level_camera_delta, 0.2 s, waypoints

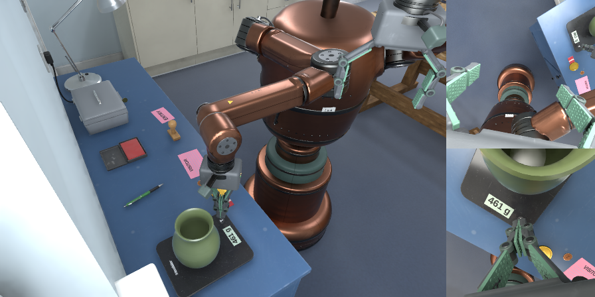R -7 694 493, 0 100 -3, -98 0 18, 0. L 308 348 514, 0 100 0, -97 0 24, 138. Camera 765, 0 68 73, 100 0 0

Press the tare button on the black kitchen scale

R501526501503500500501 L500500500
